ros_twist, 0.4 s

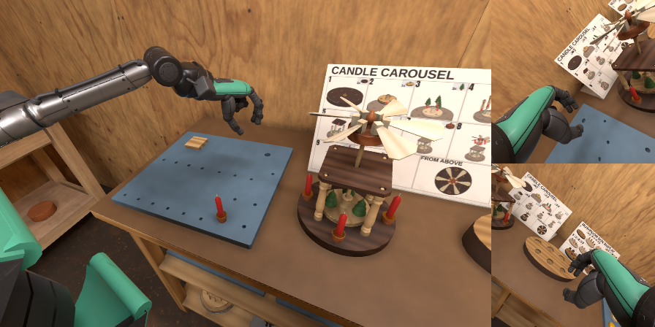R 382 -415 268, 23 9 -97, 92 30 24, 32, tips 15 23 124, 24 71 125, 6 70 125, -10 40 66, -21 39 60. L 507 348 193, 24 -8 -97, -92 31 -26, 32, tips 15 -24 124, 24 -70 125, 6 -71 125, -10 -40 66, -21 -39 59. Base. Head 36 32. Camera 131 53 449, 61 50 -62, 59 -80 -8

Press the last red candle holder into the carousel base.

right_twist: {linear: {x: 0.001, y: 0.001, z: -0.063}, angular: {x: 0.00, y: 0.00, z: 0.00}}
right_gripper: {position: 0.032}
right_thumb: {thumb_x: 0.000, thumb_y: 0.000, thumb_z: 0.000}
right_index: {index_x: 0.000, index_y: 0.000, index_z: 0.000}
right_middle: {middle_x: 0.000, middle_y: 0.000, middle_z: 0.000}
right_ring: {ring_x: 0.000, ring_y: 0.000, ring_z: 0.000}
right_little: {little_x: 0.000, little_y: 0.000, little_z: 0.000}
left_twist: {linear: {x: 0.001, y: 0.000, z: -0.063}, angular: {x: 0.00, y: 0.00, z: 0.00}}
left_gripper: {position: 0.032}
left_thumb: {thumb_x: 0.000, thumb_y: 0.000, thumb_z: 0.000}
left_index: {index_x: 0.000, index_y: 0.000, index_z: 0.000}
left_middle: {middle_x: 0.000, middle_y: 0.000, middle_z: 0.000}
left_ring: {ring_x: 0.000, ring_y: 0.000, ring_z: 0.000}
left_little: {little_x: 0.000, little_y: 0.000, little_z: 0.000}
cmd_vel: {linear: {x: 0.000, y: 0.000}, angular: {z: 0.000}}
head: {pan: 0.00, tilt: 0.00}
